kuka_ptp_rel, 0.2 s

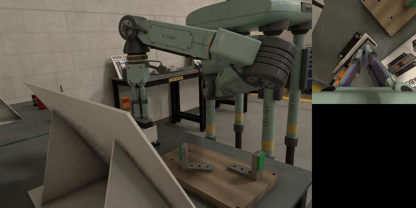R joints -59 104 61 124 61 105 154, 566 -36 130, 0 0 -100, 72 69 0, 5. Torso joints 593. Base. Camera 934 523 315, -59 -77 -24, -78 62 -7

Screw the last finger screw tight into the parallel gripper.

PTP_REL {A1 -0.01, A2 -0.04, A3 -0.02, A4 0.03, A5 0.03, A6 0.03, A7 0.12}
GRIP(19.6)
